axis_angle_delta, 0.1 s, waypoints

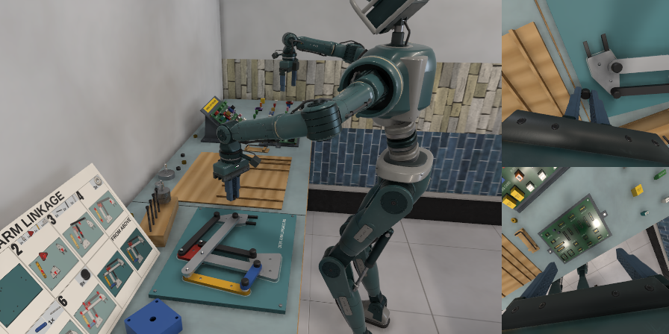R 537 -265 241, 0 0 -100, 0 -100 0, 110. L 364 501 73, -1 -1 -100, 22 98 -1, 17. Base. Camera -215 1374 652, 46 -78 -42, -86 -50 -1

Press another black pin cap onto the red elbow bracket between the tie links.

right position: 0.0 0.0 0.0
left position: -0.7 5.5 0.0; rotation: 0.29 -0.06 -0.95 1.8; gripper: 0.9
base: 0.0 0.0 0.0
